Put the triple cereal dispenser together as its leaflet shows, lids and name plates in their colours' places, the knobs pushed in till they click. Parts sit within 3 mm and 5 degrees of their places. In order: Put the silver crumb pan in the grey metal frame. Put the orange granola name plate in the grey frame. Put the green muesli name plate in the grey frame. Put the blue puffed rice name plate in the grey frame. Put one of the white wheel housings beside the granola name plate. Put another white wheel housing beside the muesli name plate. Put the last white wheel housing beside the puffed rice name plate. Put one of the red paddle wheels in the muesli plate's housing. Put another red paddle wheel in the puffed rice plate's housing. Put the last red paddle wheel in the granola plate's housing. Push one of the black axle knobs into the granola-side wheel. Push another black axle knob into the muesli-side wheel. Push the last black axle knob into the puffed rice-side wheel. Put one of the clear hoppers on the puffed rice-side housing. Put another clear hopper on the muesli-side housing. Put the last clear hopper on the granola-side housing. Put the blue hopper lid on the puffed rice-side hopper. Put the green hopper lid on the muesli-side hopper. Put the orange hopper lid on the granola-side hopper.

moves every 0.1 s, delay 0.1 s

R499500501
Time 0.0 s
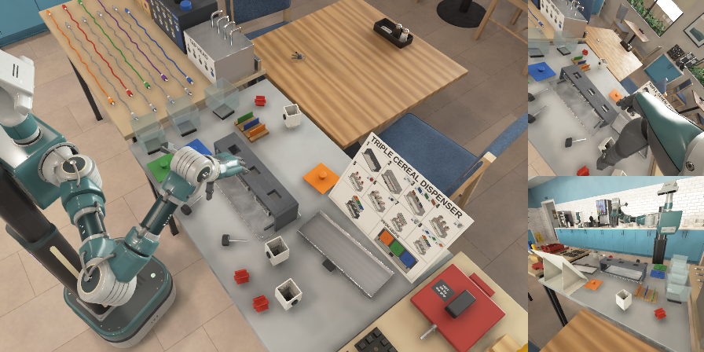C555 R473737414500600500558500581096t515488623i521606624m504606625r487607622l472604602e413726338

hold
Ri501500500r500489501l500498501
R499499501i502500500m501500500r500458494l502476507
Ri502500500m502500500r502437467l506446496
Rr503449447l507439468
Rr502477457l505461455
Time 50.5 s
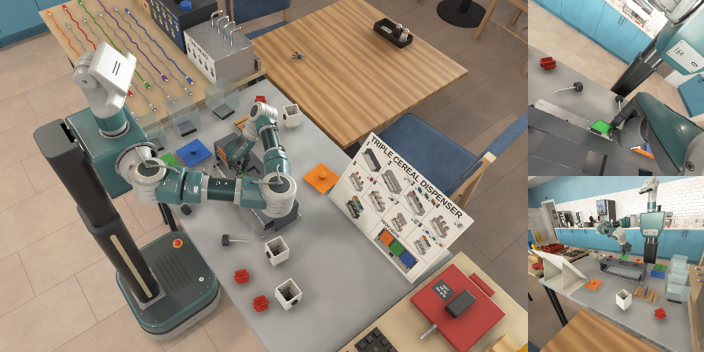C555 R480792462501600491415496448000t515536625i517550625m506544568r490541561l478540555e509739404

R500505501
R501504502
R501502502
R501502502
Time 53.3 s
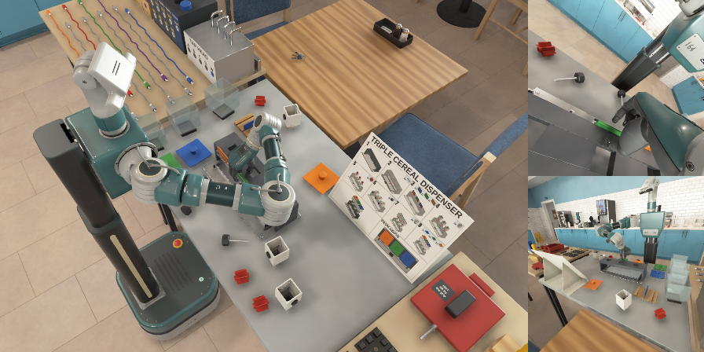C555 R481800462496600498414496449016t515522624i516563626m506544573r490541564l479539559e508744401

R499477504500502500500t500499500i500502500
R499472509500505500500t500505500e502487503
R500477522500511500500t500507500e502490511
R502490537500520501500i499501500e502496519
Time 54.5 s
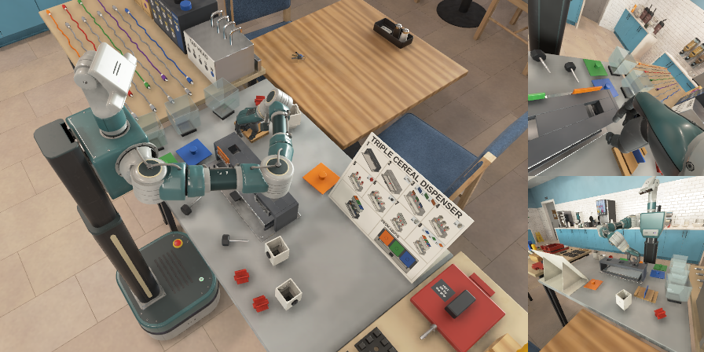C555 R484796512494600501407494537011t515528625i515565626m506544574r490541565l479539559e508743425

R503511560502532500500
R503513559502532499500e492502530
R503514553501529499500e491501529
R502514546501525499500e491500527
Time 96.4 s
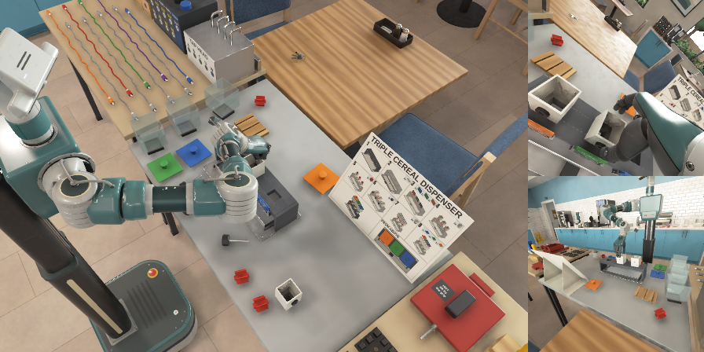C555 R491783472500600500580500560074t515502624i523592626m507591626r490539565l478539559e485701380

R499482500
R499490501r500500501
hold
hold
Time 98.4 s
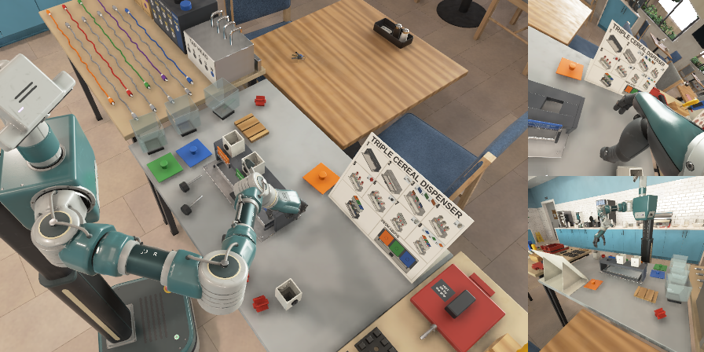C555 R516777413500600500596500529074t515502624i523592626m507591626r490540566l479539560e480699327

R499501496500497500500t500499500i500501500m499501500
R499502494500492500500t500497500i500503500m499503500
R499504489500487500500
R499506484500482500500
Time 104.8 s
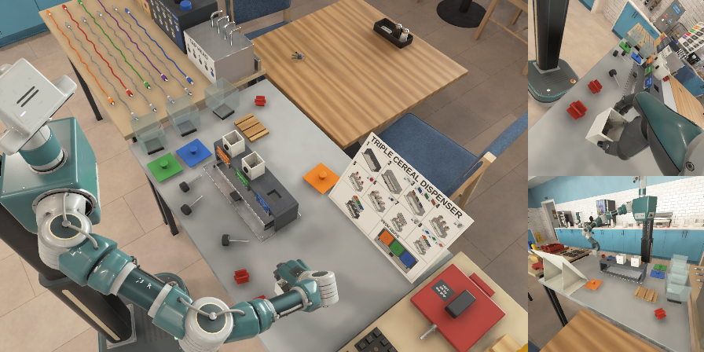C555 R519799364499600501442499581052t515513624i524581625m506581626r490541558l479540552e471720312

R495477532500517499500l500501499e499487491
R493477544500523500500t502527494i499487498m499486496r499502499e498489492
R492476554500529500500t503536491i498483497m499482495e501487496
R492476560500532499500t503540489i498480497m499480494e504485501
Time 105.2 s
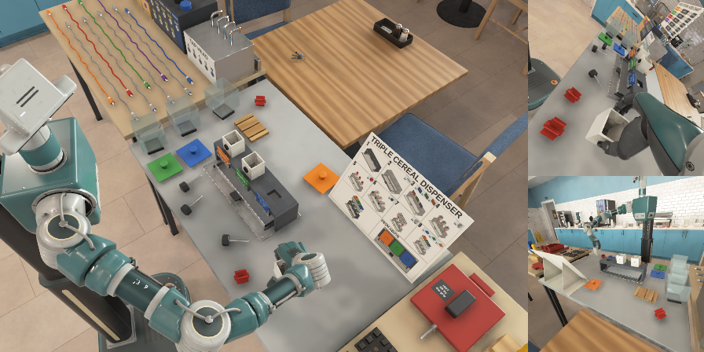C555 R517790381500600500469500595052t515513624i524580625m506580625r490542556l478541551e470713308

R491476563500533499500t504542487m500479494e508482508
R491478560501532499500t503541488e512476515
R492480554501529499500t503538489i499481497m500480495e514471521
R493482548501526499500t503534491i499483497m499482495e515468527
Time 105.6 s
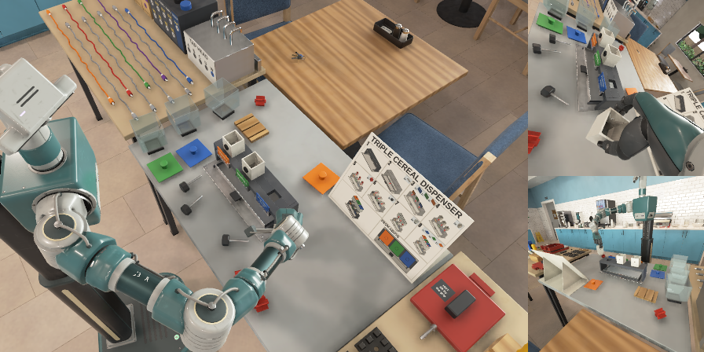C555 R514781404501600500512500599052t515514624i524580625m507580625r490543556l478541551e475703313

R494483545501524500500t502530493i499485498m499484496
R493485544500523500500t502526495i499487498m499486497e512483530
R493485543500523500500t501523496i499489499m500488498e510500528
R493486547500525500500t501522496
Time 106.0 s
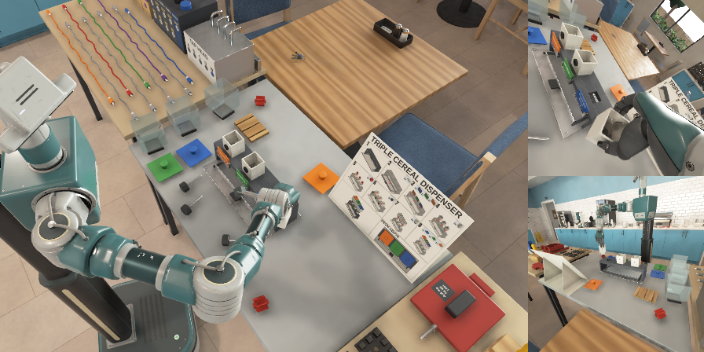C555 R512776419501600499538500592052t516513624i524581625m506580626r490543556l478541551e479695323

R494486553500529499500
R494490555500529499500t502525496i499488499m499487497
R494497549500526499500t502532493i498484498m499483496e505519550
R496508534500519499500t503537490i498481497m499481494e502520541
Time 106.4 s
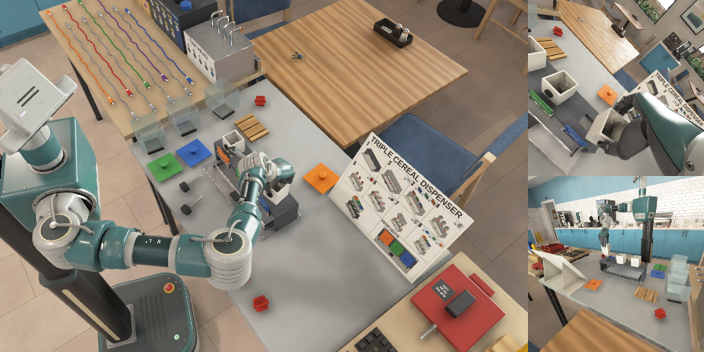C555 R509772441501600499572500569052t516513624i524581626m506580626r490543556l478541551e483700344

R497516521500512499500t503538490
R498517509500506500500t503537490
R498511504500503500500
R499506501t503535491i499483497m500482496
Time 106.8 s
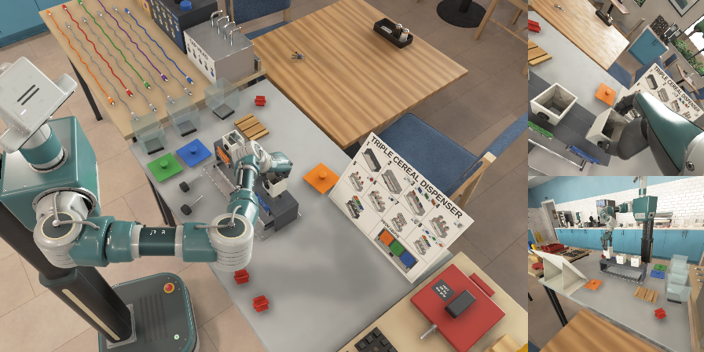C555 R509777447501600499580500560052t516513625i523580626m506580625r490543556l478541551e482705352

Rt502533492i499484497m500484496
Rt502531493i499485498m500485496
Rt501528494i499486498m500486497
Rt501527495i499487499
R498501500t501526495i499488498m500487497
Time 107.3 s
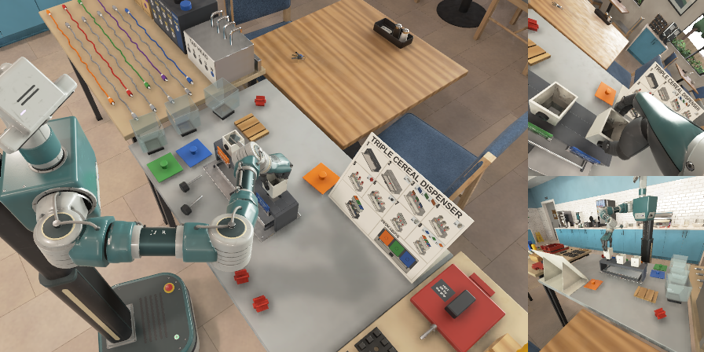C555 R509778447501600498580500560052t516513625i523581625m506580626r490543556l478541551e482706352

R498507500499499499500
R498513500
R498516500499499499500t501529493i499486498m500485496
R499515500t501532492i499484498m500483496
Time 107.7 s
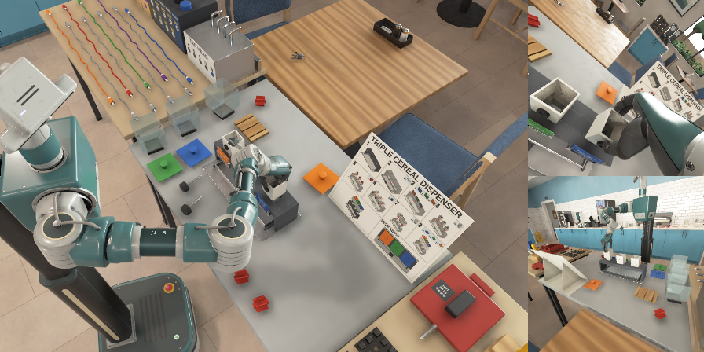C555 R509782447502600498579500561052t516513625i523581625m506580626r490543556l478541551e482707352

R499515500t502534492i499483498
R498514500t502534491m500482495
R498510501
R498507501t502532492i499484497m499483495
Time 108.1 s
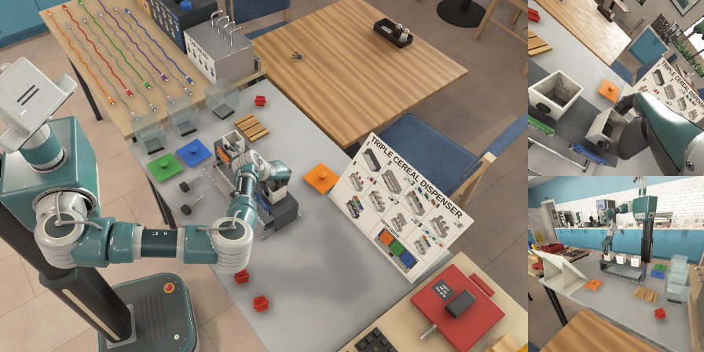C555 R509788446502600497579500561052t516514624i524581625m507580626r490543556l478541551e481712353

Rt501531493i499484498m499484496
Rt501530493i499485498
Rt501529494i499486498m500486497
Rt501527494i499487498
Rt501525495i499488498m500488497
Rt500511499i500495500m500494499
Rt500499500i500500501m499500500
Ri500501500m500501500
Rt500499500i500501500m500501500
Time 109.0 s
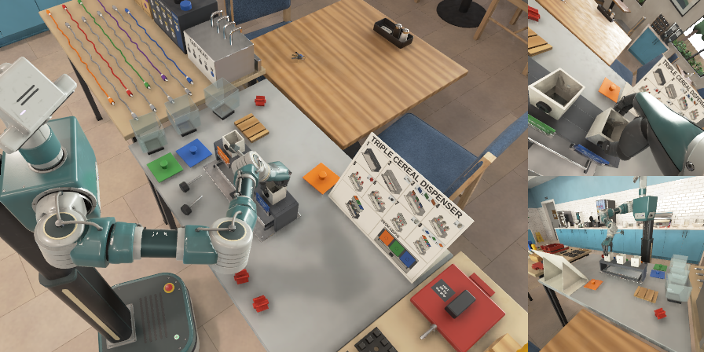C555 R509789447503600498579499561054t515512624i524581626m506581626r490543556l478541551e481712353

Rt500498500i500502500m500502500
R499500500t500497500i500504500m500504500
Rt500491500i500509500m500509500r500500503l500499502
Rt500491500i500509500m500509500r500499504l501498505
Rt500494500i500504500m500505500r500498507l500499504
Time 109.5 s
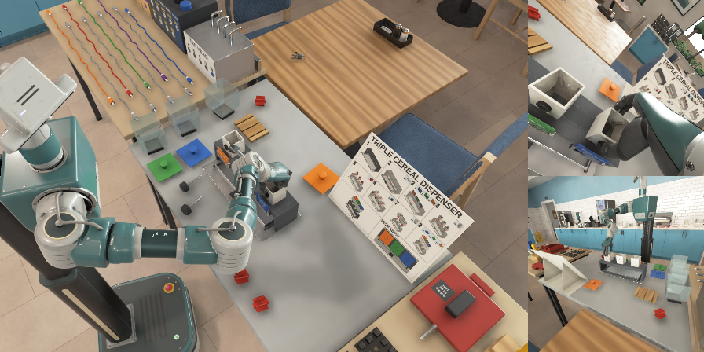C555 R509789446502600497579500561069t515505624i524589626m506589626r490542558l478541552e481712353

Rr500499504
R499492501r500501503l500500502e501493500
R499482501t500501500m500499500r500499504l501499504e502487498
R499467500500499500500t500507500i500495500m500494500e503480494
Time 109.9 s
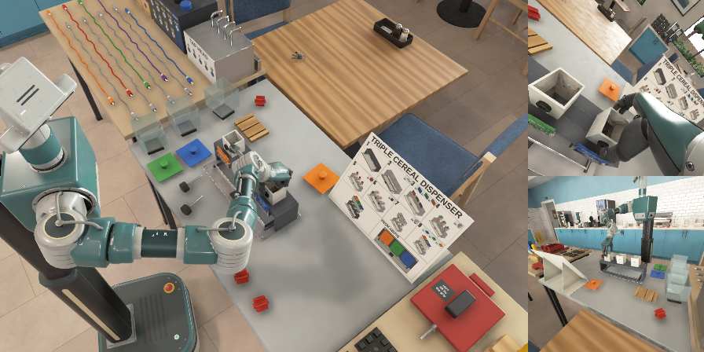C555 R509787446502600497579500561075t515501624i524591626m506592626r490541563l478540557e482710353

R497457497500498500500t500512500i500489500m500488500r500499502e503476489
R491466483499491501500t500512500i500489500m500488500e502478474
R481490465498482503500t500511500i500489500m500488500e499485458
R475513450497474504500t500510500i500488500m500487500e495494446
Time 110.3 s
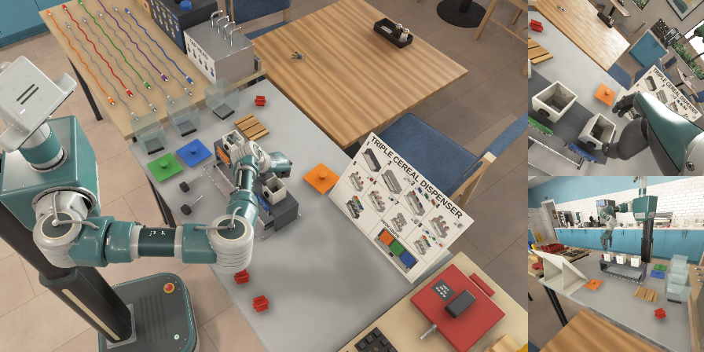C555 R507774442502600497574501567052t515513624i524580626m506580626r490540566l479539559e483702343

R472520445497471504500t499509500i500488500m500487500e492494447
R471524443496470503500t499509500i500487500m500487500e489495449
R471524444495469503500t500510500i500488500m500494500
R470524444495469503500t500511500i500493500m500494500
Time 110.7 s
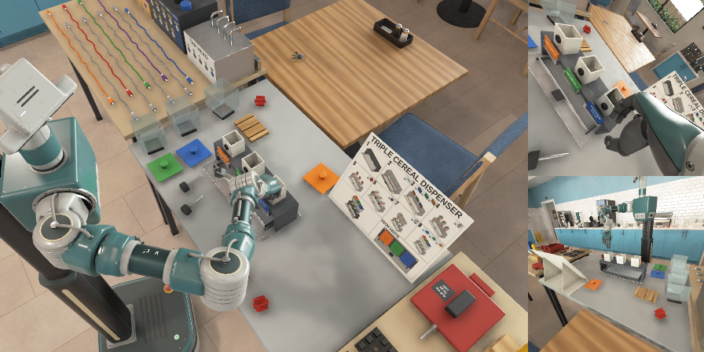C555 R498781423500600493547506588029t515523625i524567626m506566626r490540566l479539559e480700327

R470524444495469503500t501505499i499496499m500495499
R471523445495471502500t500500499i500499499m500498499
R472523448495472501500t500503500m500499500
R477528458496477501500t501514496i499493498m500494497r500500499l500500499
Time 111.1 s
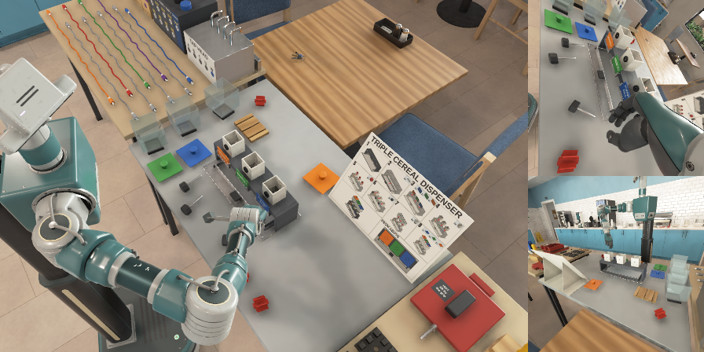C555 R486791398502599486503514599014t515531624i524559625m506559625r490540566l479539559e473699309

R483534470497483501500t503528489i497486495m499487493r500500497l501500497
R490534484498491501500t500499501i500501501m500501501r500500501l500500501
R495528494498496500500r500500501l500500501e502512505
R498518500t499490504e503507506
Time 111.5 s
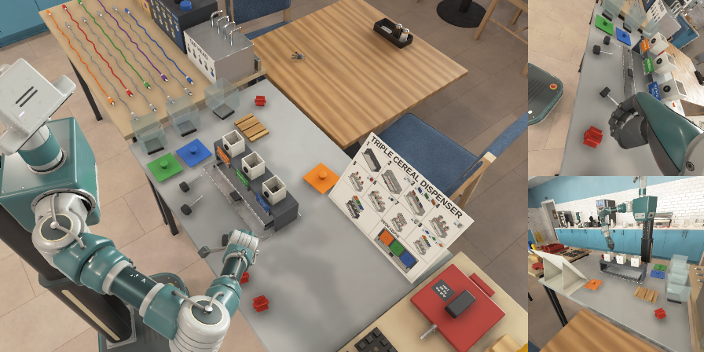C555 R481803386504599483482517597000t516542622i523555624m506555623r490540565l479539559e471705307

R499511501e502504504
R498506500m500501500
hold
hold
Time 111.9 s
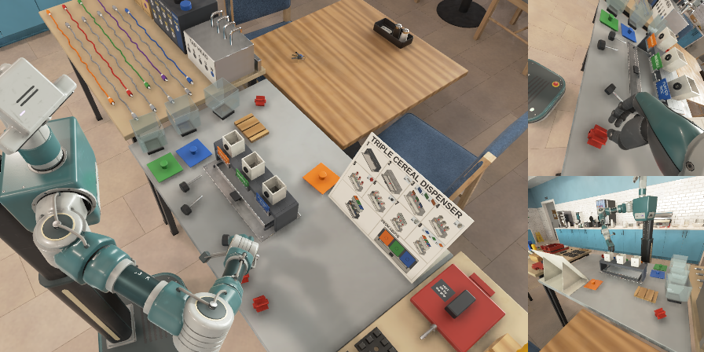C555 R481807386504598483482518597009t515535624i524559626m506559626r490540566l478539559e472706308

hold
Rt500499500i500501500
Rt500493501i500510502m500495496
Rt500478503i499526503m499485481
Rt500463501i495537500m499483463
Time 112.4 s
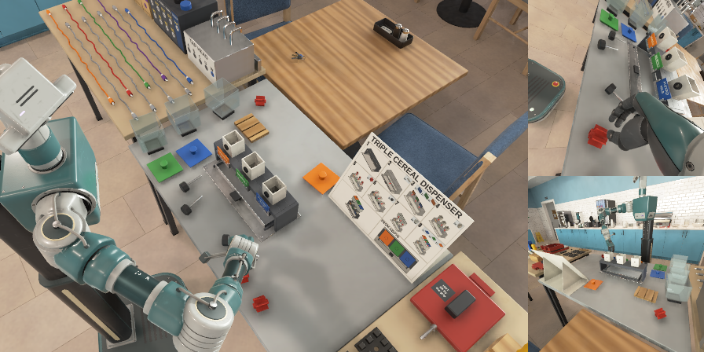C555 R481808386504598483482518597015t515531625i524565627m506556623r490540566l478539559e472706308

Rt500462497i495535496m501490459
Rt500474495i494522495m501500470
Rt500488497i495510497
Rm500501495
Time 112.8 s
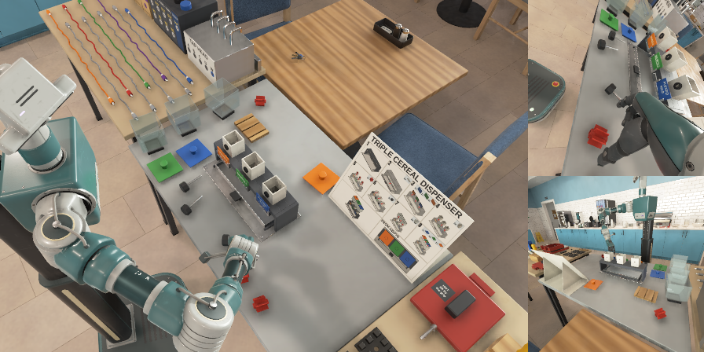C555 R481808386504598483482518597070t515489623i517605624m506544576r490540566l478539559e472706308

hold
hold
R499501501t500503501i500496501
R499503501501500500500t500509501i500491502
R500504501t500511501i500489501
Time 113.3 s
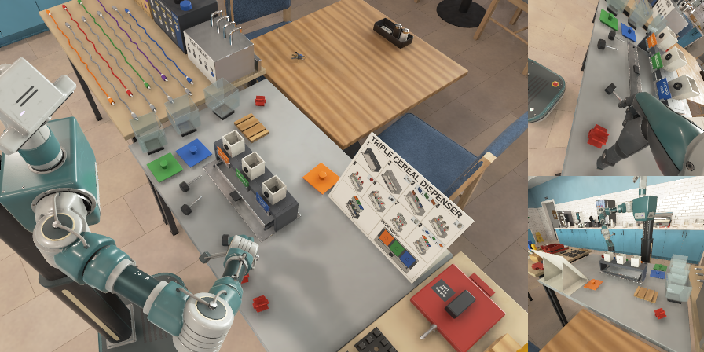C555 R481808386504598483482518597069t515489624i515603624m506543575r490540566l478539559e472706308

R500506500t500512500i500487500
R499512499t500511500i500488500
R499519498t500512500i500487500
R499520497t500514500i500487500
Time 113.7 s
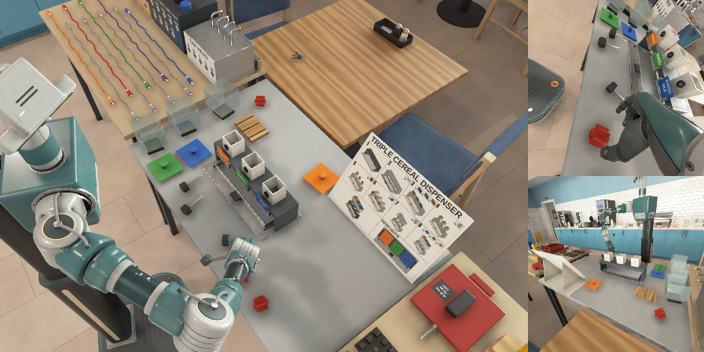C555 R481812386504599484482517597045t515505624i515587625m506543575r490540566l478539559e472708309

R499518498t500512500i500488500
R499516498t500510500i500488500
R499514498t500509500i500488500
R499509499t500509500i500488500
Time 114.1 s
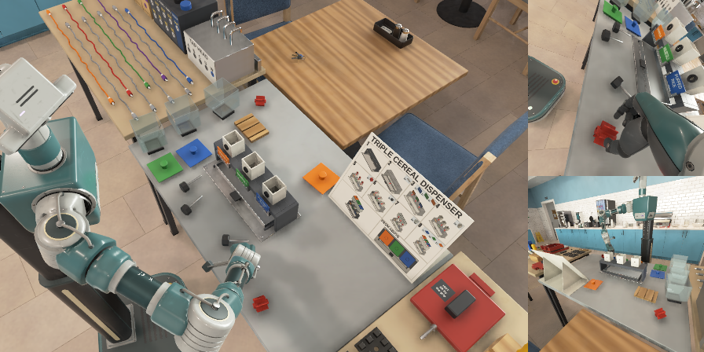C555 R481820385504599484482517597021t515520624i515570625m506543574r490540566l478539559e472714310

Rt500499500i500494500
Rt501502499i501499499m500500498r500500499l501500499
Ri500502499m500500497r500500497l501501498
Rm500500497l501500497
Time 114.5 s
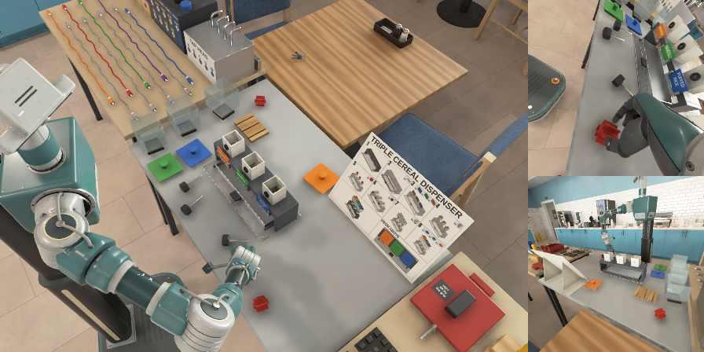C555 R482820385504599483482517597019t515520624i516564625m506543573r490540565l479539559e472714310

Rm500500497r500500497l500500498
Rm500500497r500501498l500501498
Rr500501498
hold
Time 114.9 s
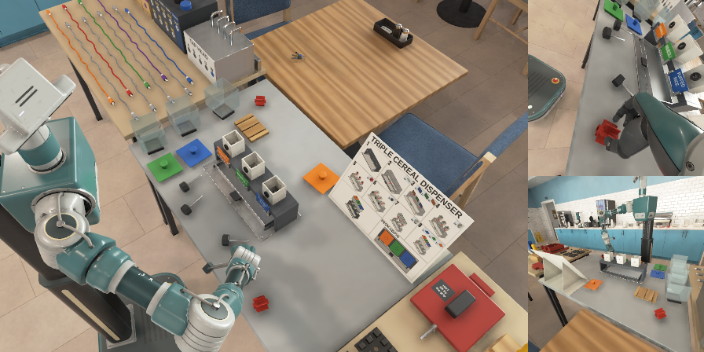C555 R482820385504599483482517597019t515520624i515565625m506543569r490541561l479540555e472714311

Rm500500499
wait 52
R498500501
hold
hold
R498500501
hold
hold
hold
hold
hold
hold
hold
hold
hold
hold
hold
R498499501e500498499
Re500498499
hold
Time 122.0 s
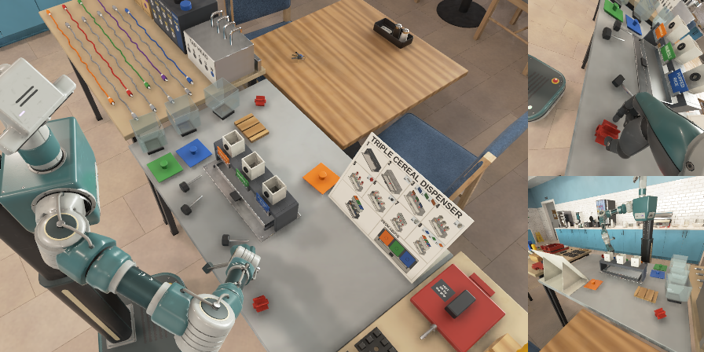C555 R482820385504599484482517597019t515520624i515565625m506543568r490541561l479540555e472714310

Rt500504500i500498500
hold
hold
hold
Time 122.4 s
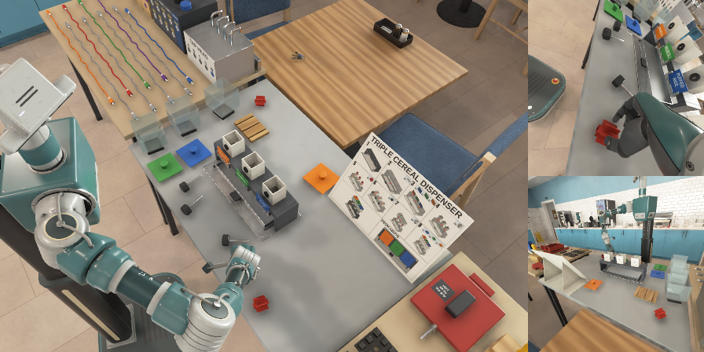C555 R482820385504599484482517597017t515522624i516564625m506543568r490541561l479540555e472713311

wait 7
R499500501
R499499501
hold
hold
Rt500503500i500498500
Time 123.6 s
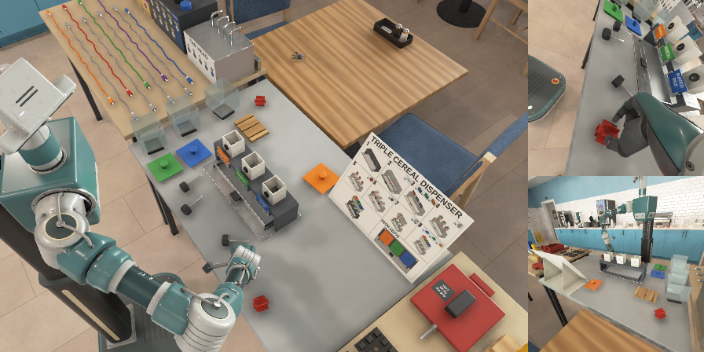C555 R482819385504599484482517597016t515523624i516564625m506543568r490541561l479540555e472713311

hold
Rt500503500
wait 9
R498494501
R498487501
R499479501t500504500i500498500
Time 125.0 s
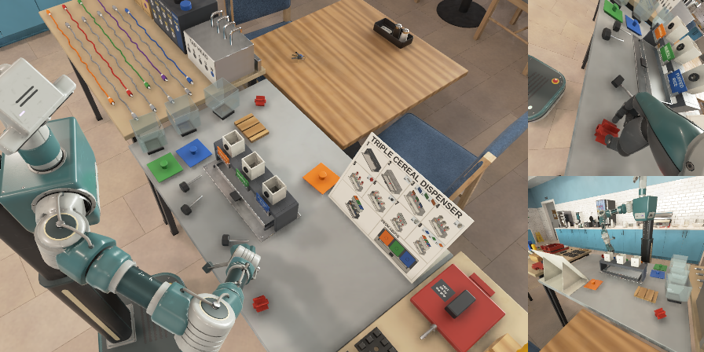C555 R482818385504599484482517597013t515525624i516562625m506543568r490541561l479540555e472712310

R499475500i500497500e498486492
R498477500t500501500i500501500m500500506r500499505l500499504e498485492
R498483500t500504500i500497500
R498491501t500504500
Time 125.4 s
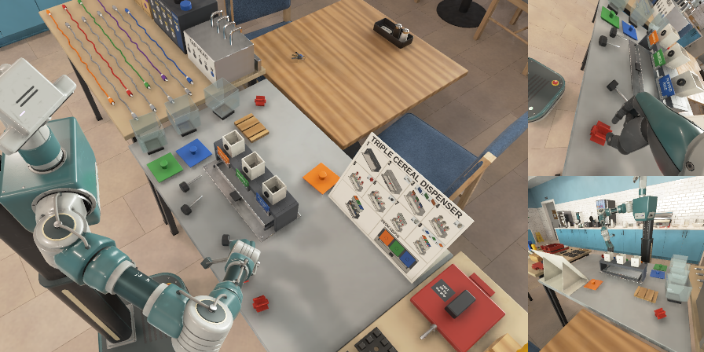C555 R481810384504599484482517597010t515527624i516562625m506543571r490540564l479540557e471707307

Rt500504500
Rt500504500i500497500
Rt499504500i500497500
hold
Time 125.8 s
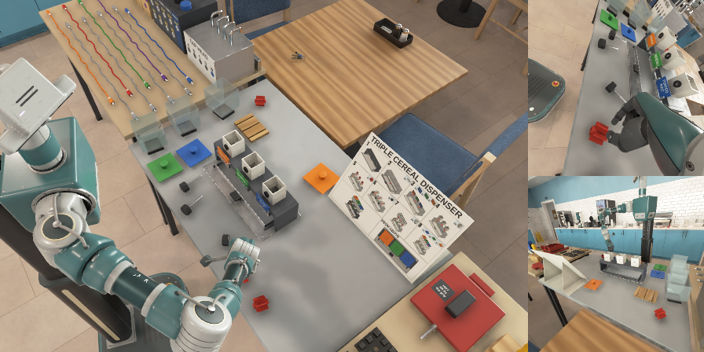C555 R481808385504599484482517597003t515533624i516558625m506543574r490540566l478539559e471706307

Rt500504500i501497500
Rt500504500i500497500
Rt500504500i500497500
Rt500504500i500497500
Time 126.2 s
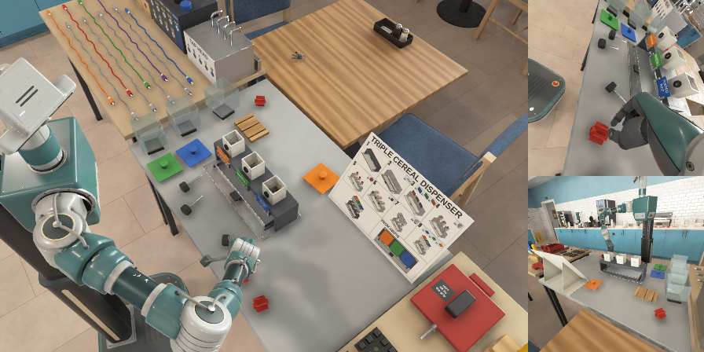C555 R481808385504599484482517597000t515537624i516554625m506543574r490540566l478539559e471706307

R499498501500501500500t500504500i500497500
R500493504501504500500t500504500
R502487507501508500500t500503499i500497499
R504483511501514501500t501505498i501495498m500500498r500501498l501500498e497500495
